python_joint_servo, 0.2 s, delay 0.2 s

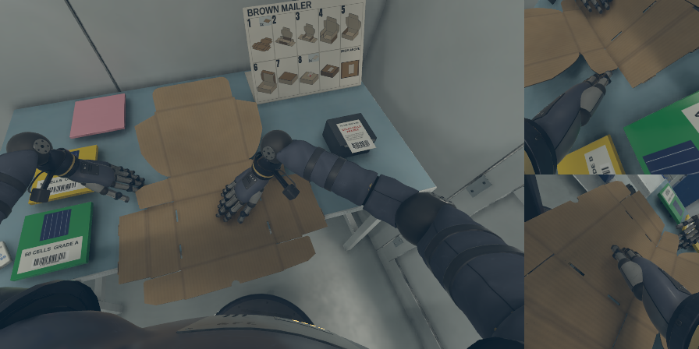R joints 47 8 -74 76 67 -74 -61, 429 58 811, 13 -20 -97, -49 84 -24, 31, tips 56 104 74, 27 143 97, 5 158 97, -18 145 97, -40 122 85. L joints -2 54 -1 85 74 -77 -73, 390 484 825, -12 27 -96, -39 87 30, 30, tips 56 -104 74, 26 -144 97, 4 -153 102, -17 -145 98, -40 -121 88. Torso joints 778. Base. Head 7 58. Camera 117 6 1475, 52 6 -85, 12 -99 0
right.servo_j([0.824, 0.137, -1.299, 1.320, 1.168, -1.287, -1.060])
right.gripper.move(0.031)
right.move_thumb(0.056, 0.104, 0.074)
right.move_index(0.027, 0.143, 0.097)
right.move_middle(0.005, 0.158, 0.097)
right.move_ring(-0.018, 0.145, 0.097)
right.move_little(-0.040, 0.122, 0.085)
left.servo_j([-0.040, 0.951, -0.018, 1.479, 1.288, -1.352, -1.274])
left.gripper.move(0.030)
left.move_thumb(0.056, -0.104, 0.074)
left.move_index(0.026, -0.144, 0.097)
left.move_middle(0.004, -0.153, 0.102)
left.move_ring(-0.017, -0.145, 0.098)
left.move_little(-0.040, -0.121, 0.088)
torso.move(0.778)
base.move(0.000, 0.000, 0.000)
head.move(0.119, 1.018)

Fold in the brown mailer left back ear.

right.servo_j([0.832, 0.111, -1.336, 1.296, 1.116, -1.304, -1.014])
right.gripper.move(0.016)
right.move_thumb(0.056, 0.103, 0.074)
right.move_middle(0.001, 0.142, 0.114)
left.servo_j([-0.176, 0.982, 0.049, 1.715, 1.283, -1.352, -1.094])
left.move_thumb(0.056, -0.103, 0.075)
left.move_index(0.027, -0.144, 0.096)
left.move_little(-0.040, -0.123, 0.085)
base.move(0.000, 0.000, -0.001)
